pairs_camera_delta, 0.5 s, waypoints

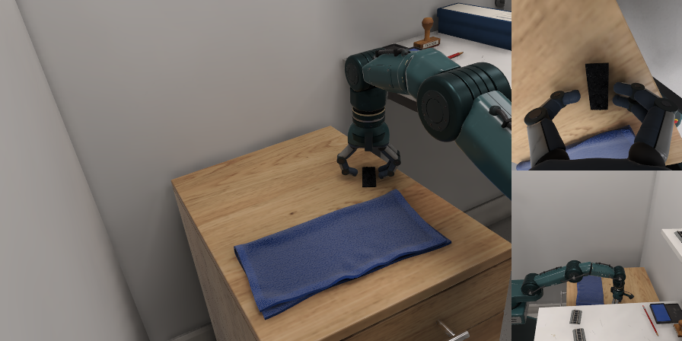R 226 10 944, 13 82 56, 98 0 -22, 39, tips 0 -27 108, 10 26 109, -10 26 109. Camera 524, -15 -85 -50

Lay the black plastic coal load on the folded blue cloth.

position x=+2 y=+11 z=+7 rotation rx=+0.5 ry=-0.6 rz=-0.1 grip=+1 thumb thumb_x=+0 thumb_y=+0 thumb_z=+0 index index_x=+0 index_y=+0 index_z=+1 middle middle_x=+0 middle_y=+0 middle_z=+0
